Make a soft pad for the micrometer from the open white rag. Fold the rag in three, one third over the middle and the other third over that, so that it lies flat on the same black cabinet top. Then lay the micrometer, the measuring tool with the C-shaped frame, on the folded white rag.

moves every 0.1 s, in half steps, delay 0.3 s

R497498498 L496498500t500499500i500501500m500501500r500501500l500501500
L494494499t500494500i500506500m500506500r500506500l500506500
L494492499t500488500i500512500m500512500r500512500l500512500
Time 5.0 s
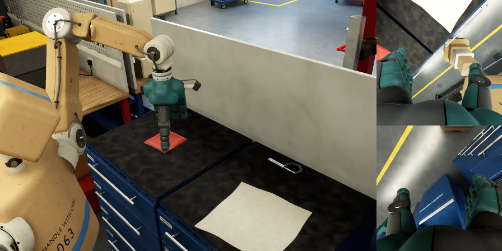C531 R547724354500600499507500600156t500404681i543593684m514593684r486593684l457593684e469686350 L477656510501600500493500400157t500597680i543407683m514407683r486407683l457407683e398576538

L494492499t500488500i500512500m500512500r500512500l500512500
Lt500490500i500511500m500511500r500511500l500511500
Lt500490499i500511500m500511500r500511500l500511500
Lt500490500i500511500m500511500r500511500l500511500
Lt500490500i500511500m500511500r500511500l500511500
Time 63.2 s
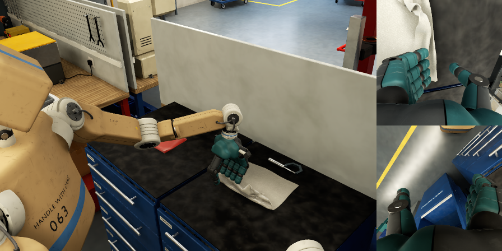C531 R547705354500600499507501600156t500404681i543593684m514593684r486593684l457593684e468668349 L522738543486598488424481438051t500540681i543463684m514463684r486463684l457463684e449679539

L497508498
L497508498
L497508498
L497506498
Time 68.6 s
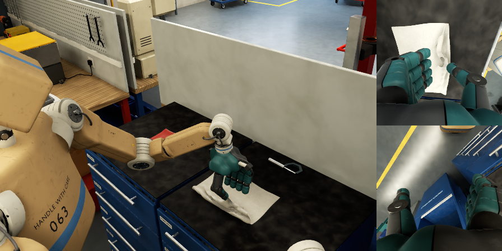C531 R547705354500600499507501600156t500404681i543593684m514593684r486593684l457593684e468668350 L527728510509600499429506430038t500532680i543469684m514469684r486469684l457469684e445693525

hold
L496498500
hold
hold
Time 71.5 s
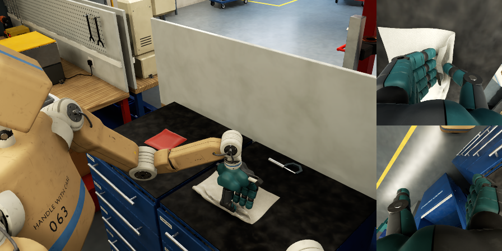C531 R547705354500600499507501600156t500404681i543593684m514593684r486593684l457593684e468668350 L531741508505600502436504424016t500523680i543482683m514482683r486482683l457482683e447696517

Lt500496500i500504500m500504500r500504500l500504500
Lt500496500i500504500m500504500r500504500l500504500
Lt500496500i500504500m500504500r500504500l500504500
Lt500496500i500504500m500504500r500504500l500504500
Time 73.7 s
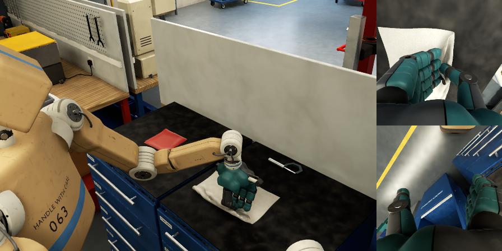C531 R547705354500600499507501600156t500404681i543593684m514593684r486593684l457593684e468668350 L531741508505600502436504424000t500514680i543494683m514494683r486494683l457494683e447696517

L522480499499528502500
L524482498501530503500
L527486497502532501500
L530492497502534501500
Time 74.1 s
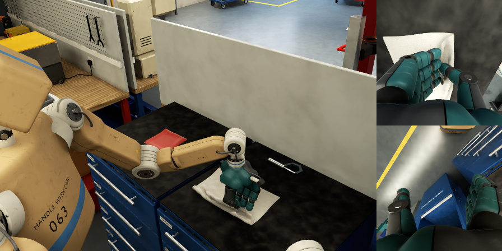C531 R547705354500600499507501600156t500404681i543593684m514593684r486593684l457593684e468668350 L533739508504600502428504430000t500514680i543494683m514494683r486494683l457494683e450694516

L529498498501534503500
L527502497499532502500
L524502498500528500500
L519502500502522501500
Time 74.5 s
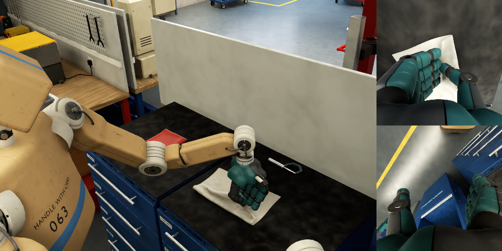C531 R547705354500600499507501600156t500404681i543593684m514593684r486593684l457593684e468668350 L541738508502600501412502453000t500514680i543494683m514494683r486494683l457494683e457690514

L513500498502516501500
L504498498500510500500
hold
hold
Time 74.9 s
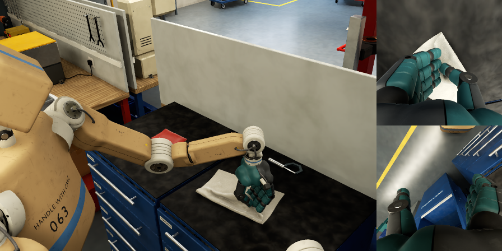C531 R547705354500600499507501600156t500404681i543593684m514593684r486593684l457593684e468668350 L546739508500600501404500470000t500513680i543494683m514494683r486494683l457494683e462685511

hold
hold
hold
hold
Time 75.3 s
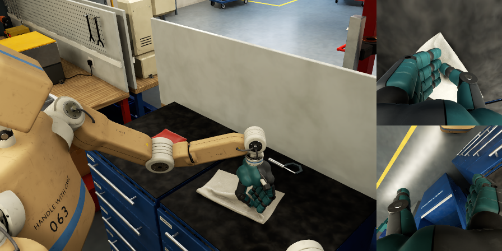C531 R547705354500600499507501600156t500404681i543593684m514593684r486593684l457593684e468668350 L547739508500600500404500473000t500513680i543494683m514494683r486494683l457494683e463684511

hold
L497496498
L497500498
L497506498
L497508498
L497508498
L497506498
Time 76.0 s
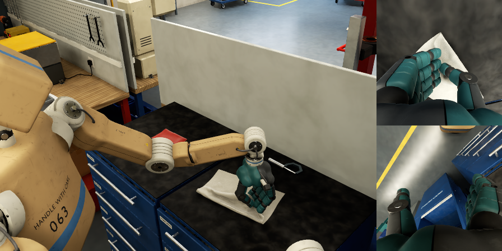C531 R547705354500600499507501600156t500404681i543593684m514593684r486593684l457593684e468668350 L547740508500600500404500473000t500513680i543494683m514494683r486494683l457494683e463684511

L497506498
L497506498
L497508498
L495496497
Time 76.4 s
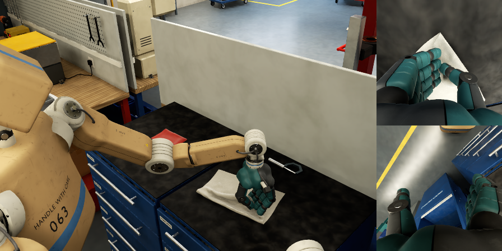C531 R547705354500600499507501600156t500404681i543593684m514593684r486593684l457593684e468668350 L547743508500600500404500473000t500513680i543494683m514494683r486494683l457494683e463684510

hold
hold
L496496500
R494496499
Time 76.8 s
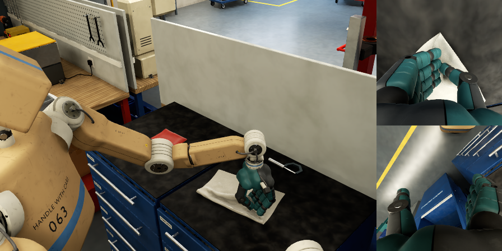C531 R546705354500600499507501600156t500404681i543593684m514593684r486593684l457593684e468668350 L547743507500600500404500473000t500513680i543494683m514495683r486494683l457495683e463684510

hold
hold
L492498498
L485498498501502498500
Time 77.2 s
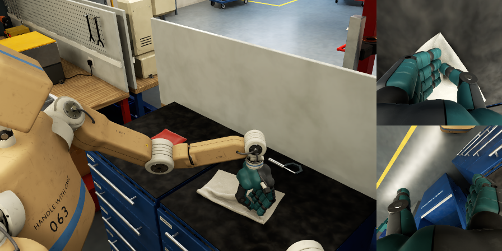C531 R547705354500600499507501600156t500404681i543593684m514593684r486593684l457593684e468668350 L547743507500600500404500473000t500513680i543494683m514495683r486494683l457495683e463685510

L476498497500504500500
L469498498500504500500
L466500498500504500500
L472500497500504500500
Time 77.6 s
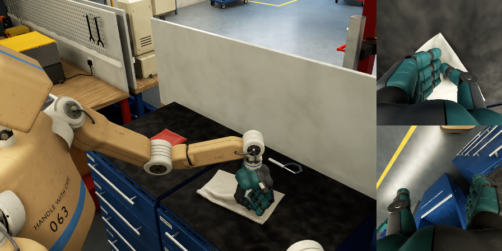C531 R547705354500600499507501600156t500404681i543593684m514593684r486593684l457593684e468668350 L545743507501600501403501474000t500513680i543494683m514495683r486494683l457495683e462686510

L479500497
L488500497499502502500
hold
hold
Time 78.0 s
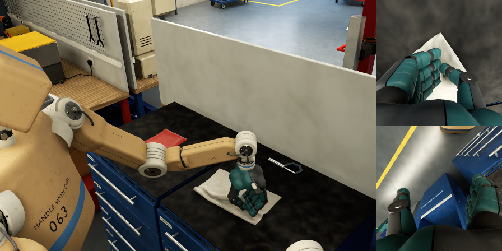C531 R546705354500600499507501600156t500404681i543593684m514593684r486593684l457593684e468668350 L540743507501600501403501477000t500513680i543494683m514495683r486494683l457495683e457690512

hold
hold
L496492500
L496486500
L498480499
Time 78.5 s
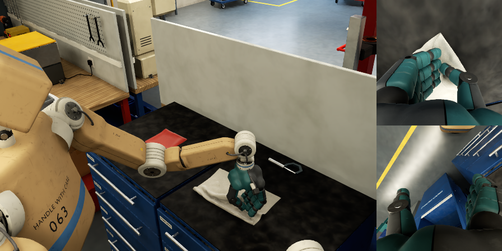C531 R547705354500600499507501600156t500404681i543593684m514593684r486593684l457593684e468668350 L539743507501600500403501478000t500513680i543494683m514495683r486494683l457495683e456690513

L497480498i500509496r500509496
L497484498t500485493i500502498m500502498r500503498l500502498
Lt500502498i500490500m500489500r500489500l500490500
Lt500514500i500487499m500480501r500480501l500487499
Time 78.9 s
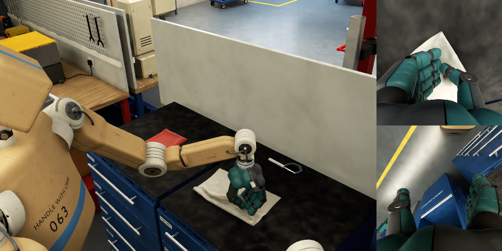C531 R547705354500600499507501600156t500404681i543593684m514593684r486593684l457593684e468668350 L539741507501600500403501478000t500513680i543494683m514495683r486494683l457495683e456690513

Lt500517501i500486500m500486500r500485500l500486500
Li500488500m500488500r500487500l500488500
Lt500508501i500494500m500494500r500494500l500494500
hold
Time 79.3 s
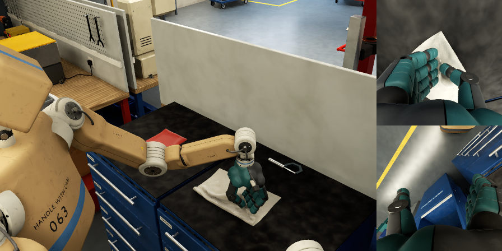C531 R547705354500600499507501600156t500404681i543593684m514593684r486593684l457593684e468668350 L539740507500600500403500478003t500515679i543486683m514486683r486486683l457486683e457690513

Lt500503500i500497500m500497500r500497500l500497500
Lt500508500i500492500m500492500r500492500l500492500
Lt500512500i500489500m500489500r500489500l500489500
hold
hold
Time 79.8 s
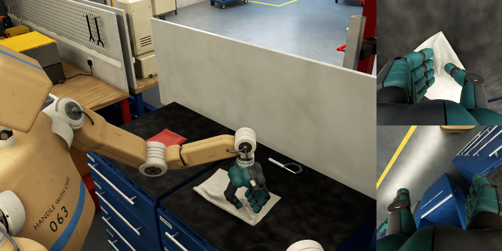C531 R547705354500600499507501600156t500404681i543593684m514593684r486593684l457593684e468668350 L539740507500600500403500478028t500528680i543475683m514475683r486475683l457475683e457690513

hold
L498496499i500499500m500499500r500499500l500499500
L503494502500500496500
L512492507503500490500
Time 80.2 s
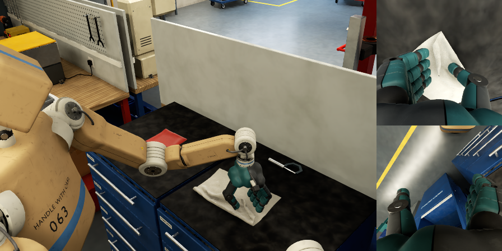C531 R547705354500600499507501600156t500404681i543593684m514593684r486593684l457593684e468668350 L539740507500600500403500478048t500538681i543464683m514464683r486464683l457464683e457690513

L519490511504500486500
L522490513503500483500
L526490515503500483500
L530492516505500484500
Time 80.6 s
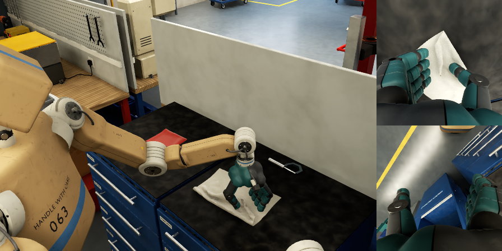C531 R547705354500600499507501600156t500404681i543593684m514593684r486593684l457593684e468668350 L541740508503600501403504478051t500540681i543464683m514464683r486464683l457464683e456690514

L534494518504500486500
L537494520502500489500
L539492521
L537486520501498498500
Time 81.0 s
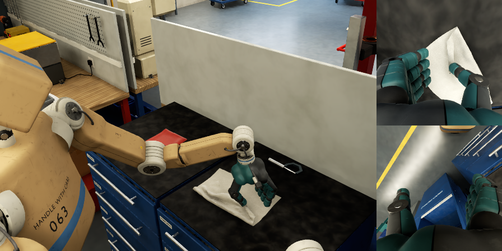C531 R547705354500600499507501600156t500404681i543593684m514593684r486593684l457593684e468668350 L546739511514599503403514478051t500540681i543464683m514464683r486464683l457464683e456690515

L526462515500496504500
L507442511498492511500
L486450512497480510500
L467476513496470507500
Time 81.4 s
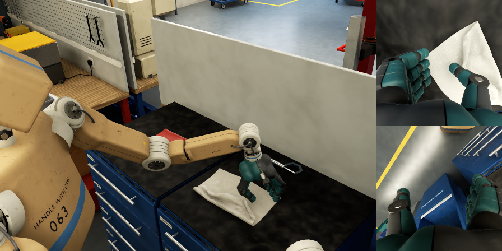C531 R547705354500600499507501600156t500404681i543593684m514593684r486593684l457593684e468668350 L556738516518598504404519478051t500540681i543464683m514464683r486464683l457464683e461685516

L459488515495466504500
L458490517495466504500
L460490516497466505500
L461490514497464505500
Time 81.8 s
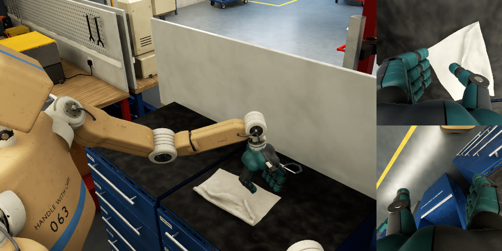C531 R547705354500600499507501600156t500404681i543593684m514593684r486593684l457593684e468668349 L555730519511599504407512465051t500540680i543464683m514464683r486464683l457464683e465679518

L464488514495466504500
L461490514495466504500
L461490514497466505500
L460490516497466505500
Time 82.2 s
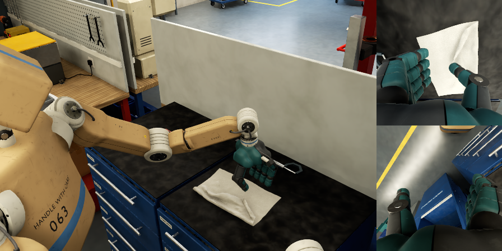C531 R546705354500600499507501600156t500404681i543593684m514593684r486593684l457593684e468668349 L548728523508600504418509444051t500540680i543464683m514464683r486464683l457464683e460681523

L461488514495466504500
L460490516494466506500
L466490515497470505500
L470490512497474505500
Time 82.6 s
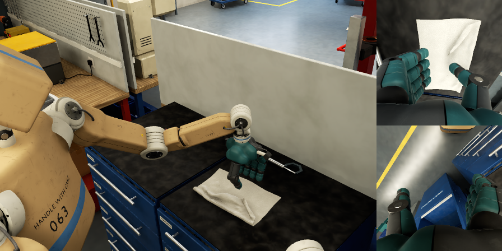C531 R547705354500600499507501600156t500404681i543593684m514593684r486593684l457593684e468668349 L540727527504600503437505422051t500540680i543464683m514464683r486464683l457464683e456682528

L475492506498480503500
L483492506499486502500
hold
L494496499
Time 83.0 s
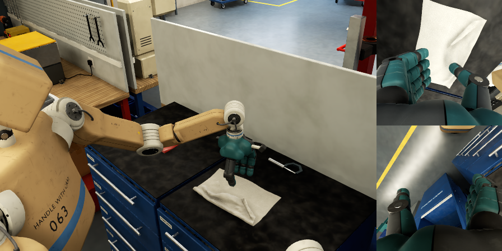C531 R547705354500600499507501600156t500404681i543593684m514593684r486593684l457593684e468668349 L532725530501600500457501410051t500540680i543464683m514464683r486464683l457464683e451682533

hold
hold
L496496500500494500500
L495496501500488500500
L495498504500482500500
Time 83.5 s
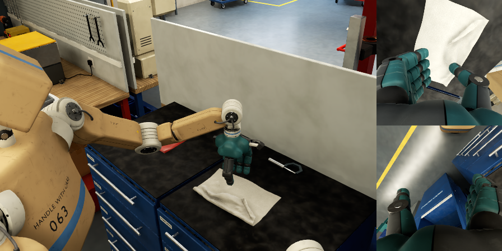C531 R547705354500600499507501600156t500404681i543593684m514593684r486593684l457593684e468668349 L530725531500600500463500407051t500540680i543464683m514464683r486464683l457464683e450682535

L495498504498474499500
L494498506498468499500
L493496508500466500500
L493496508500466500500
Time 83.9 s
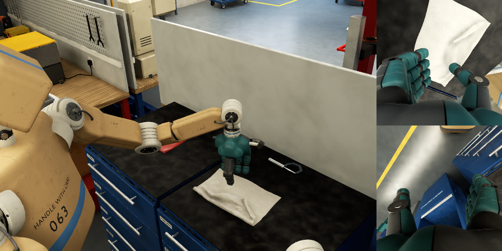C531 R547705354500600499507501600156t500404681i543593684m514593684r486593684l457593684e468668349 L530725532500600500468500405051t500540680i543464683m514464683r486464683l457464683e450682535

L493498508500466500500
L493498508500464500500
L494498506500464500500
L494498506501464498500
